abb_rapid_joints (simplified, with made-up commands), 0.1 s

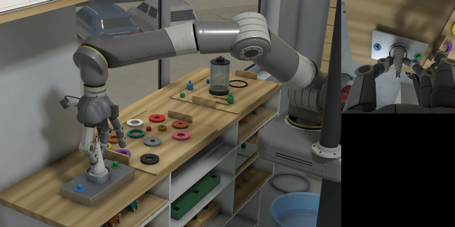R joints -83 51 -54 70 13 92 81, 452 537 103, 0 1 -100, 23 -97 -1, 21, tips 0 -23 175, 30 95 176, 0 22 178, -30 95 176. Torso joints 665. Base. Camera -487 1555 812, 52 -76 -39, -82 -57 1
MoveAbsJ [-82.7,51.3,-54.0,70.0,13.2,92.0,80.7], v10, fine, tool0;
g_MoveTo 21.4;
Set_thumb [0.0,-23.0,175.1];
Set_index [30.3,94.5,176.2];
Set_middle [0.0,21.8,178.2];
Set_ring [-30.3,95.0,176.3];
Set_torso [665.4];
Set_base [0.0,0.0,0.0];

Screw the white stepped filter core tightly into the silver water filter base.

MoveAbsJ [-84.3,54.0,-59.0,69.5,16.4,95.1,99.6], v200, fine, tool0;
g_MoveTo 6.3;
Set_thumb [0.0,-14.4,172.6];
Set_index [30.3,94.4,176.2];
Set_middle [0.0,6.5,172.9];
Set_ring [-30.3,95.8,175.8];
Set_base [0.1,0.0,0.0];
